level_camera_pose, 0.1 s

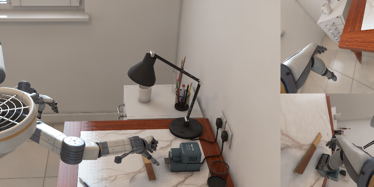R 98 1191 1406, 63 77 12, -18 0 98, 74, tips 15 2 124, 24 92 125, 6 91 125, -10 40 66, -21 39 60. L -433 1212 1725, 0 100 0, -65 0 -76, 96, tips 15 12 123, 21 -106 124, 4 -106 125, -13 -107 122, -28 -104 102. Camera 1252, 2 53 85, 100 -3 0
R524798602563577512482500598074t500500500i500500500m500500500r500500500l500500500 L392803681500600500435500424096t500500500i500500500m500500500r500500500l500500500

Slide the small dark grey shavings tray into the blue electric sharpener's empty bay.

R519790601563577512481500598075l500499500
